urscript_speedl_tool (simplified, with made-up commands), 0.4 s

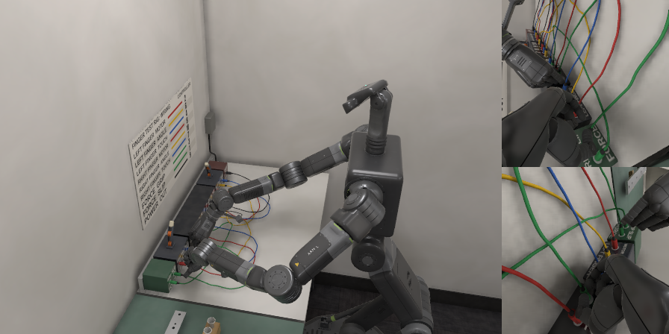R -241 1263 1475, -52 77 36, -27 25 -93, 1, tips 18 35 107, 18 57 108, 6 45 63, -10 43 56, -22 42 51. L -251 1241 1272, -63 78 -1, -22 -20 -95, 7, tips 17 -31 106, 18 -63 108, 6 -43 74, -10 -40 66, -21 -39 60. Base. Camera 1296, -1 53 85, 100 1 0

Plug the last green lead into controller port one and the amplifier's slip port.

right: speedl(in_tool([0.000, 0.000, 0.000, 0.00, 0.00, 0.00]), a=5)
right: rq_move(236)
right: set_thumb([0.000, -0.019, 0.005])
right: set_index([-0.003, 0.018, 0.005])
right: set_middle([0.000, 0.000, 0.000])
right: set_ring([0.000, 0.000, 0.000])
right: set_little([0.000, 0.000, 0.000])
left: speedl(in_tool([0.000, 0.000, 0.000, 0.00, 0.00, 0.00]), a=5)
left: rq_move(236)
left: set_thumb([0.000, 0.000, 0.000])
left: set_index([0.000, 0.000, 0.000])
left: set_middle([0.000, 0.000, 0.000])
left: set_ring([0.000, 0.000, 0.000])
left: set_little([0.000, 0.000, 0.000])
set_base([0.000, 0.000, 0.000])
